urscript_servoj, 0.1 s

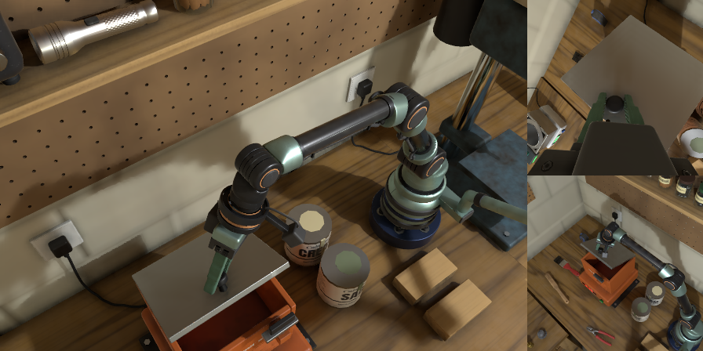R joints -3 25 55 77 62, 552 28 374, 37 2 -93, -80 -51 -33, 28. Camera 671 335 1065, -34 -50 -80, -82 57 0
servoj([-0.0500, 0.4423, 0.9673, 1.3510, 1.0875])
rq_move(166)

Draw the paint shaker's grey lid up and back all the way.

servoj([0.0108, 0.3519, 1.0264, 1.2829, 1.1112])
rq_move(179)
